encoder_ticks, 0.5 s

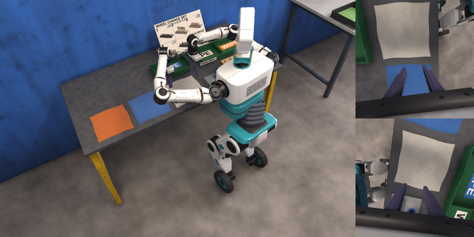R joints 111 -11 -85 71 -70 98 -2, 380 129 983, 0 0 -100, 100 -7 0, 50. L joints 124 66 -101 107 -71 105 128, 396 339 987, 0 0 -100, -100 8 0, 50. Torso joints 260. Base. Camera -855 1024 2264, 57 -33 -76, -58 -81 -8
3315,1924,1082,2851,1247,3161,2025,50,3461,2803,898,3268,1243,3248,3501,50,260,0,0,2048

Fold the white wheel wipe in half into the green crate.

3315,1922,1083,2851,1247,3161,2020,50,3462,2806,898,3271,1243,3249,3508,50,260,3,0,2013
